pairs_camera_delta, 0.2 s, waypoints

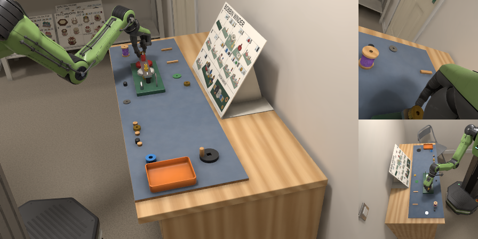R -160 -284 1716, 8 83 55, 45 -52 73, 13, tips 16 28 124, 15 69 125, 6 45 72, -10 42 63. Base. Camera 780, -6 -83 -55

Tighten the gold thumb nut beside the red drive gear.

position x=+0 y=+0 z=+0 rotation rx=+0.0 ry=+0.0 rz=+0.0 grip=+1 thumb thumb_x=-10 thumb_y=+0 thumb_z=+0 index index_x=+9 index_y=-1 index_z=+0 middle middle_x=+0 middle_y=+0 middle_z=+0 ring ring_x=+0 ring_y=+0 ring_z=+0 | base forward=+0 left=+0 turn_left=+0.0
